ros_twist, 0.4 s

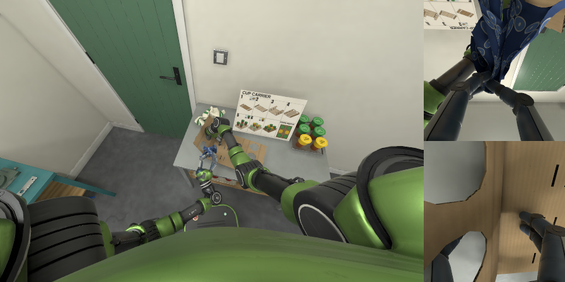R 599 -66 800, -4 -8 -100, -36 -93 9, 86, tips 0 -52 145, 12 50 147, -12 52 146. L 419 -24 995, 86 -30 42, 30 95 6, 0, tips 0 -5 142, 12 -12 151, -12 -24 145. Base. Head -6 60. Camera 95 -7 1685, 50 -5 -86, -10 -99 0

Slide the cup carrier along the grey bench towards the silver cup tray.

right_twist: {linear: {x: -0.001, y: 0.000, z: 0.001}, angular: {x: 0.00, y: 0.00, z: 0.00}}
right_gripper: {position: 0.070}
right_thumb: {thumb_x: 0.000, thumb_y: 0.001, thumb_z: 0.003}
right_index: {index_x: 0.000, index_y: 0.000, index_z: 0.000}
right_middle: {middle_x: 0.000, middle_y: -0.001, middle_z: -0.002}
left_twist: {linear: {x: -0.009, y: 0.004, z: 0.000}, angular: {x: -0.02, y: -0.05, z: 0.01}}
left_gripper: {position: 0.000}
left_thumb: {thumb_x: 0.000, thumb_y: 0.000, thumb_z: 0.000}
left_index: {index_x: 0.000, index_y: 0.000, index_z: 0.000}
left_middle: {middle_x: 0.000, middle_y: 0.000, middle_z: 0.000}
cmd_vel: {linear: {x: 0.000, y: 0.000}, angular: {z: 0.000}}
head: {pan: 0.00, tilt: 0.00}
